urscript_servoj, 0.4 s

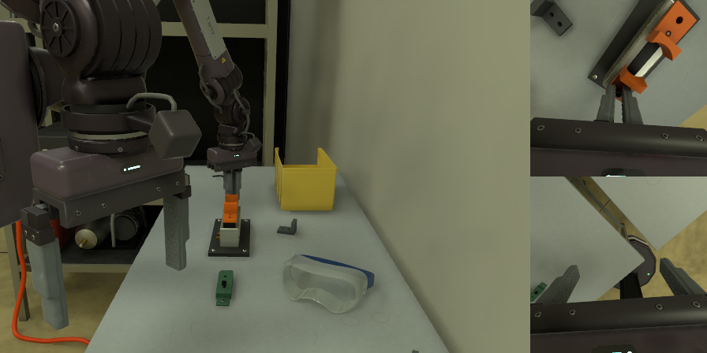R joints 142 -1 -123 94 -51 50 -172, 441 47 254, 0 0 -100, 0 -100 0, 110. L joints -1 142 -93 115 4 27 -109, 56 612 89, 0 1 -100, -32 -95 -1, 9. Torso joints 704. Base. Camera 751 -150 460, -59 75 -30, 78 62 2
servoj([2.4825, -0.0222, -2.1518, 1.6466, -0.8862, 0.8648, -3.0092]) # right
rq_move(0) # right
servoj([-0.0172, 2.4825, -1.6277, 2.0039, 0.0634, 0.4712, -1.9095]) # left
rq_move(234) # left
set_torso([0.704])
set_base([0.000, 0.000, 0.0000])

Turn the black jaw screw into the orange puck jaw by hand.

servoj([-0.1528, 2.4731, -1.6319, 1.9983, 0.2210, 0.4697, -2.4798]) # left
rq_move(238) # left
set_base([0.000, 0.000, -0.0001])
